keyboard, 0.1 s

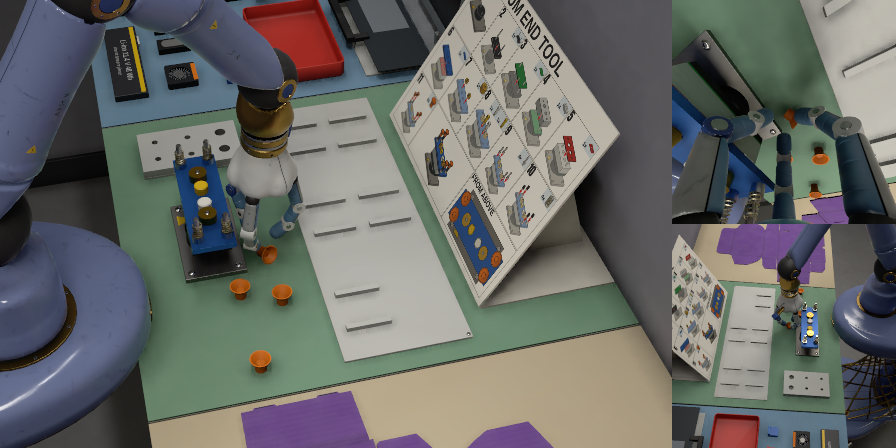R -107 1049 1093, -9 100 -2, 70 5 -71, 27, tips 0 -22 147, 19 11 147, -18 11 147. Base. Camera 1092, 0 69 73, 100 0 0

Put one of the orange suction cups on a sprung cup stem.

> a1 f4 x1
